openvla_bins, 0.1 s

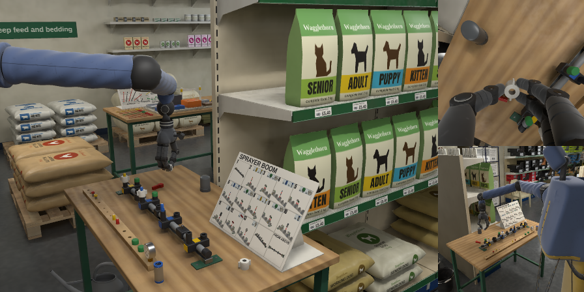R -226 86 1833, 2 96 29, -45 26 -85, 19, tips 0 -22 176, 15 19 177, -15 19 178. Base. Camera 1584, -1 -96 -28

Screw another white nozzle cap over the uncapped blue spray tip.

128 124 114 128 128 128 6 128 128 128 128 128 128 128 128 128 128 128 128
